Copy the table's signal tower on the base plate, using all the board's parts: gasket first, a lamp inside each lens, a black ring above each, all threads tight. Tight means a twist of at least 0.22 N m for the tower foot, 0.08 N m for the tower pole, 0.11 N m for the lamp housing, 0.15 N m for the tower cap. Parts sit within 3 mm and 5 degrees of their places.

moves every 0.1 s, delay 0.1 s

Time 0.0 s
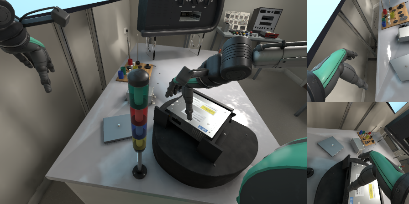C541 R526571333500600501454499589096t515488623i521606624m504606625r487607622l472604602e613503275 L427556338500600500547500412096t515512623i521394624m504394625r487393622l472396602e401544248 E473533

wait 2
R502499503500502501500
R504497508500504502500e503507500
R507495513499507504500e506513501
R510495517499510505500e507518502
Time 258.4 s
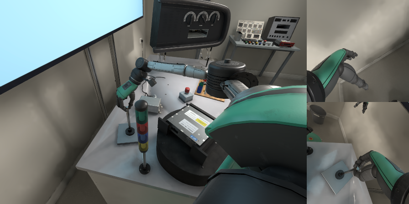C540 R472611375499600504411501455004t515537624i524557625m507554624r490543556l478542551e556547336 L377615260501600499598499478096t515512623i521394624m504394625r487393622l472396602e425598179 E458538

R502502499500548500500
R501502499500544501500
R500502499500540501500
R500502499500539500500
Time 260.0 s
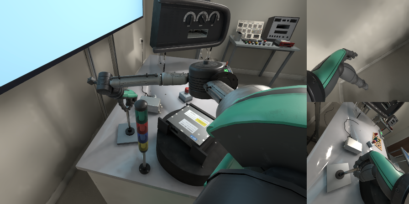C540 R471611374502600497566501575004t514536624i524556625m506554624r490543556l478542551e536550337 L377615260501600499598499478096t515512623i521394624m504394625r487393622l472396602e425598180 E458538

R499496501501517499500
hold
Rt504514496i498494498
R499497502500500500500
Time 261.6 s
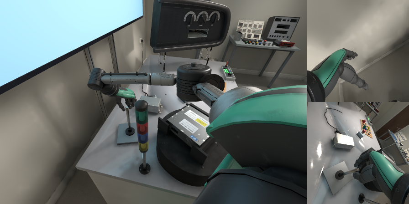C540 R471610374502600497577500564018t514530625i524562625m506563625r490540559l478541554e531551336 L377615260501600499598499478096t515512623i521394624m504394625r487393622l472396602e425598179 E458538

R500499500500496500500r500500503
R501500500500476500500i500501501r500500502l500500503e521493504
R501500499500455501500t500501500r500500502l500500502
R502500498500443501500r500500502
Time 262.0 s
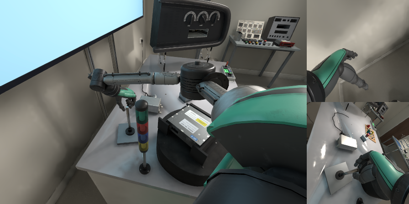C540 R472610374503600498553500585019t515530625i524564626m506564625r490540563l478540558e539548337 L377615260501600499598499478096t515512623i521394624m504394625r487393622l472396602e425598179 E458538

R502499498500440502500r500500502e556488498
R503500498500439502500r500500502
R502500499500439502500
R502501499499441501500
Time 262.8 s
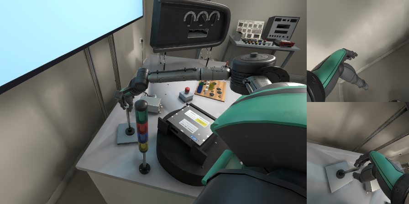C540 R472611374503600501416502554018t515531625i524564626m506564625r490540566l478539559e569541333 L377615260501600499598499478096t515512623i521394624m504394625r487393622l472396602e425598179 E458538

R501499503499461502500
R500499503499461502500
R499500502499461501500t500501500i500498500
R499500501499456501500t500506500i500493500m500496501
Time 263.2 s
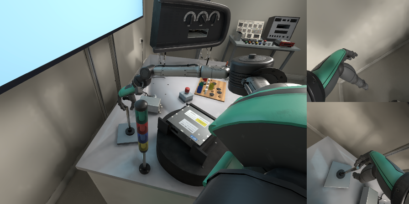C540 R472610374501600501400501503018t515531625i524563626m506564625r490540566l478539559e566543334 L377615260501600499598499478096t515512623i521394624m504394625r487393622l472396602e425598179 E458538

R499500501499449500500
R499500501499456501500t500505500i499498499m500495500
R499500500499476501500t500505500m500494500
R501500500t500505500m500494500
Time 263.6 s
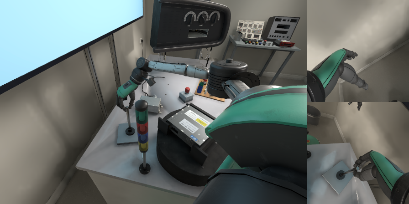C540 R472611375500600500413499450008t515537625i524561626m506558626r490540566l478539559e554548336 L377615260501600499598499478096t515512623i521394624m504394625r487393622l472396602e425598179 E458538

Rt500501499i500498499m500499499
Rt501506498i500495499m500497498
Rt501510496i499493498m500495496r500500497l501500498
R500500500501512499500t502514495i498491498m500492496
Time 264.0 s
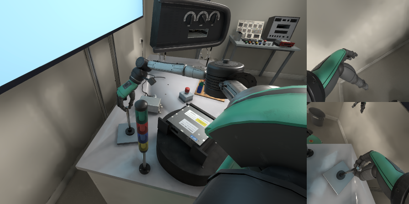C540 R472611375500600500414500449005t515538624i524560625m506557625r490540565l479539559e553548337 L377615260501600499598499478096t515512623i521394624m504394625r487393622l472396602e425598179 E458538

R501500499501533499500r500500497l501501497
R502499498501547500500m499495498r500500497
R502499498500547501500l501500498
R500500499500543501500i498492497r500500497l500500498
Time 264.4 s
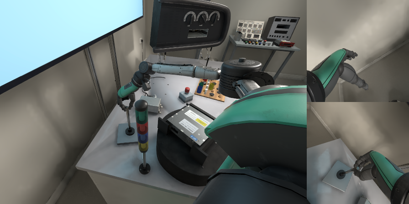C540 R472611374501600500400501501004t515539624i524560626m506556625r490540561l479540556e565545334 L377615260501600499598499478096t515512623i521394624m504394625r487393622l472396602e425598179 E458538

R499500499500541500500
R499500498500540500500t502513495i499491497m500495498r500501497l500500498
R499500498500539500500
R499500499500541500500t503514495r500501498l500501498
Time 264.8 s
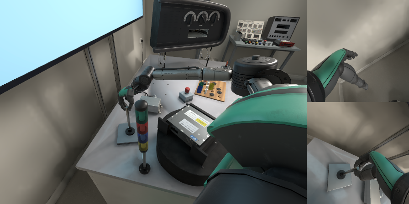C540 R472611374500600500416500554003t514539624i524559625m506555625r490541558l479540553e570543333 L377615260501600499598499478096t515512623i521394624m504394625r487393622l472396602e425598179 E458538

R499500499501545499500
R498500499501549499500
R498500499500554499500r500501499l500501499e467507510
R497500499500559499500
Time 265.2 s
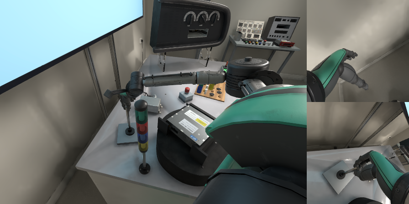C540 R472611374500600500458500591003t514539624i525559625m506555625r490541557l478541552e566545334 L377615260501600499598499478096t515512623i521394624m504394625r487393622l472396602e425598179 E458538

R497499500501561499500
R497499500501561498500t504514495r499502499e444511506
R497500501500561498500
R498499501499559499500t504512496i498494498m500497499r500501500
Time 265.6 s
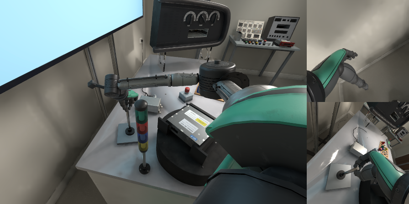C540 R471611373499600500549500587003t514538624i524558625m506554625r490543556l478542551e542550337 L377615260501600499598499478096t515512623i521394624m504394625r487393622l472396602e425598180 E458538

R498499500500540499500t501505499i499498500m500499500r500499500
R499499500500518499500t500499500i500501500m500501500
Ri500501500m500501500r500499500
R500500500t501498500i500502500m500502500
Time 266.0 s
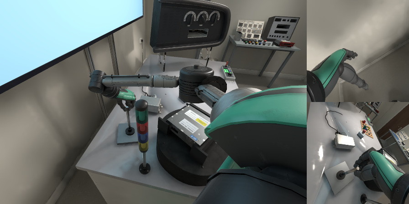C540 R471610373499600501577500564006t513536624i524560626m506556625r490542556l478542551e534552336 L377615260501600499598499478096t515512623i521394624m504394625r487393622l472396602e425598179 E458538

Rt501498500i500502500m500503500
Rt501495500i500505500m500506500r500500501l500499501
Rt501495500i500503500m501507500r500499504l501498503
Rm501506500r500499503l501497504
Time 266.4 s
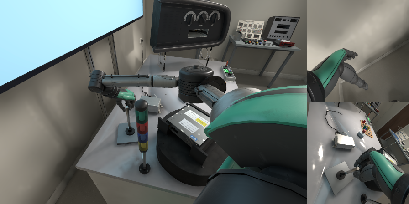C540 R471611373500600500577500564016t514532624i524564626m506562625r490541558l478541552e533552336 L377615260501600499598499478096t515512623i521394624m504394625r487393622l472396602e425598179 E458538

Rm500502500r500499506l501499505
hold
Rt501500500i499499500m500499500r500500504l500500503
Rr500500502
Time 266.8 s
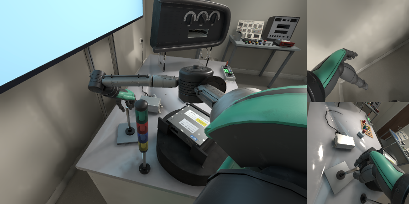C540 R471611373500600500577500564018t515531624i524563626m506564625r490540564l478539558e533552336 L377615260501600499598499478096t515512623i521394624m504394625r487393622l472396602e425598179 E458538

Rr500500502l500500502
Rr500500502
R500500500500497500500
R500500500500479500500e517493503
R501499500500457500500
R503499500499443500500
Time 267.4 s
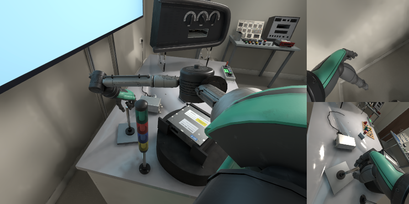C540 R471611373500600500563500577018t515531624i523563626m506563625r490540566l478539559e540550337 L377615260501600499598499478096t515512623i521394624m504394625r487393622l472396602e425598179 E458538

R503500499499439500500
R503500500499439501500e555487494
R502500500500440501500
R502499500500443501500
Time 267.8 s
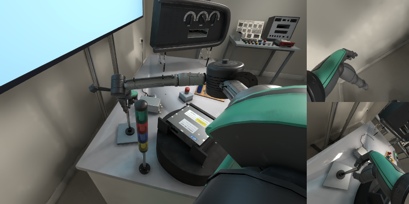C540 R472611374501600499485501599018t515531624i523563626m506563625r490540566l478539559e561546335 L377615260501600499598499478096t515512623i521394624m504394625r487393622l472396602e425598179 E458538

R501499500500446501500e532489491
R501498502499451502500
R501499503499456502500
R501499503499460502500
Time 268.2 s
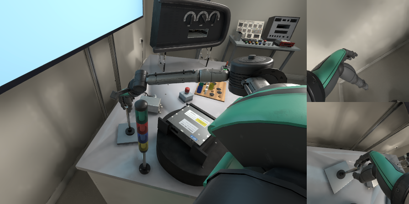C540 R472611374501600500423501563018t515531624i523563626m506563625r490540566l478539559e569542333 L377615260501600499598499478096t515512623i521394624m504394625r487393622l472396602e425598179 E458538

R501499502500461501500
R500499502500461501500
R500499502500461501500
R499499502499458501500t500504500i500494499m500496500
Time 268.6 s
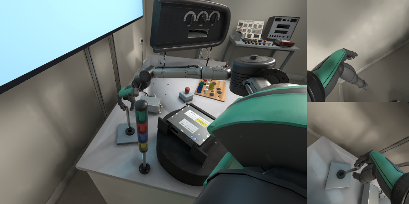C540 R472611374501600501401501513018t515531624i523563626m506563625r490540566l478539559e567544334 L377615260501600499598499478096t515512623i521394624m504394625r487393622l472396602e425598179 E458538

R500500502499451500500t500505500
R499500501499452501500t500505500i500499499m500495500
R500500501500470501500t500505500m500495500
R501500500500488500500t500504500m500495500
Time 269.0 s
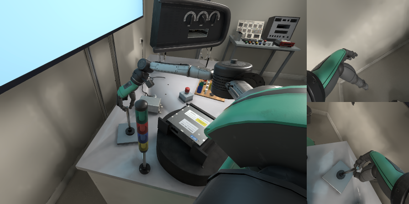C540 R472610375499600500412499453009t515536624i524561625m506559625r490540566l478539559e554548336 L377615260501600499598499478096t515512623i521394624m504394625r487393622l472396602e425598179 E458538

Rt500505500m500495500
Rt500501499i500501500m500499499
Rt500506498i499497500m500497498r500500499l501500499
R500500500500507500500t501511496i499495499m500494497r500500497l501500497
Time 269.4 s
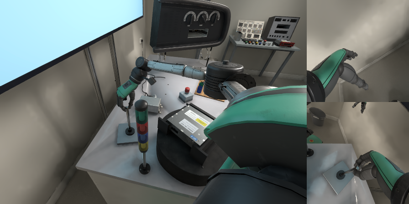C540 R472611375500600500414500449007t515538625i524563625m506557626r490540566l478539559e553549337 L377615260501600499598499478096t515512623i521394624m504394625r487393622l472396602e425598179 E458538

R501500500500527499500t501513495i499494498m499493497e526492496
R501500499501545499500t501509497i500496499m499496498r500500497l501500497
R501499498501548500500t501509497i499495499m500498499r500500497
R500499498501543501500t502509497i499493498r500500497l500500498
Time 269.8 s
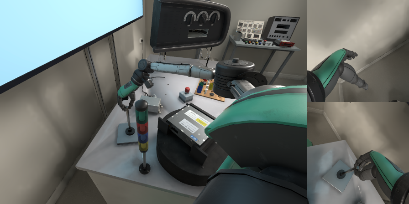C540 R473611375501600500401501488002t515541624i524562625m506553624r490540562l479539556e564545334 L377615260501600499598499478096t515512623i521394624m504394625r487393622l472396602e425598179 E458538

R499499498500540501500t502511496i498492497m500498499r500500497l500500498
R498499498500539501500t502512496i498491497r500500497l500500498
R498500498500539500500l500501498
R498499499500540500500i499493498r500501498l500501498
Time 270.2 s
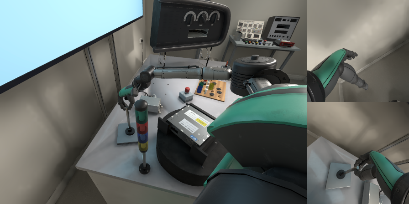C540 R473611374500600500410500543001t514540624i524561625m506552624r490540559l479540553e570543332 L377615260501600499598499478096t515512623i521394624m504394625r487393622l472396602e425598179 E458538

R498499499500544500500
R497500499500548500500
R497500500501552499500t504513496m500499500r499501499l500501499
R497499500501557499500e460508511
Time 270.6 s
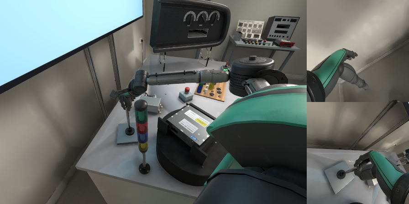C540 R472611373499600499452500588001t513540624i524561625m506552624r490541557l479541552e565545334 L377615260501600499598499478096t515512623i521394624m504394625r487393622l472396602e425598179 E458538

R497499501500560499500
R496500502500562498500t505513495i498493498r500501499
R497500502500562498500
R497500502500562498500e442511499
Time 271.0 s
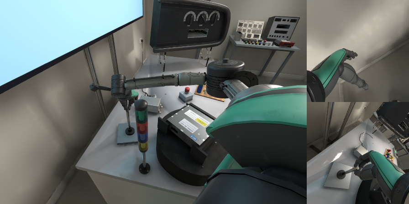C540 R471611373499600500532501595001t513540624i524560625m506552624r490542556l478542551e545550337 L377615260501600499598499478096t515512623i521394624m504394625r487393622l472396602e425598180 E458538

R498500502500548498500t503507498i499497499
R499499502500526498500t500500501i501500500m500501500
Rt500499500i500501500
Rt501498500i500502500m500502500
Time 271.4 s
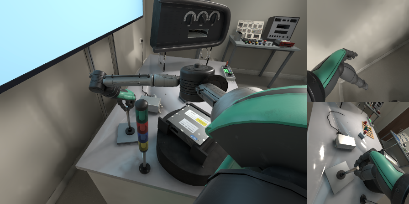C540 R471610373500600501576500565003t512539625i524561625m505553624r490542556l478542551e533551336 L377615260501600499598499478096t515512623i521394624m504394625r487393622l472396602e425598180 E458538

Rt501498499i500502500m500503500
Rt501498500i500503500m500504501
Rt502492500i500505500m501510501r500499504l500499503
Ri500503500m501512501
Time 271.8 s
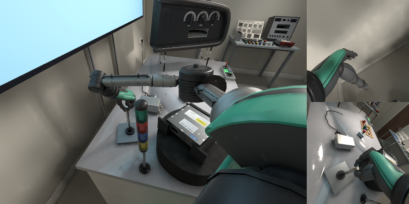C540 R471610374500600501577500564009t513536624i524564625m505555624r490542556l478541551e533551336 L377615260501600499598499478096t515512623i521394624m504394625r487393622l472396602e425598180 E458538

Rt502495500i499500500m501510501r500497504l501497504
Rt501499500i500497500m501503501r500499505l501499504
Ri500497500m500498500l500500503
Rr500501503l500500503
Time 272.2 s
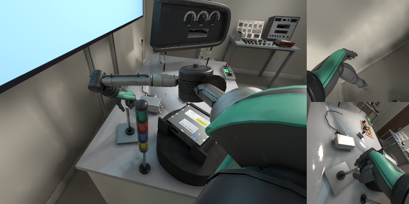C540 R471610374500600500577500564021t515530624i524565625m506566625r490540562l479539556e533551336 L377615260501600499598499478096t515512623i521394624m504394625r487393622l472396602e425598179 E458538

Rr500500502
Rr500500502
Rl500500501
R500500500500488500500
R501500500500465501500
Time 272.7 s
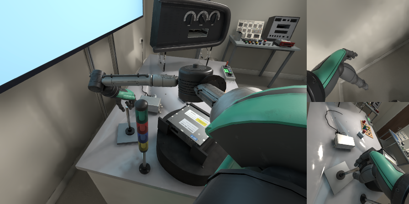C540 R471610374500600500576500565019t515530624i524563625m506564625r490540566l478539559e534551336 L377615260501600499598499478096t515512623i521394624m504394625r487393622l472396602e425598179 E458538

R503500500500447501500e549489503
R504499499499440500500
R503499499499439500500
R502500499500439501500e552487492
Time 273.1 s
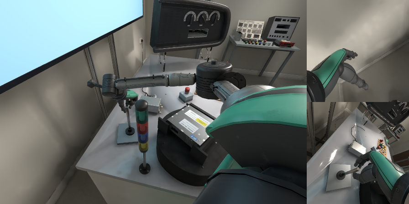C540 R471611374501600499514500599019t515530624i524563625m506564625r490540566l478539559e554547337 L377615260501600499598499478096t515512623i521394624m504394625r487393622l472396602e425598179 E458538

R502500500500441501500
R501499501500445501500
R501499501500449501500e524490493
R502499502499454502500
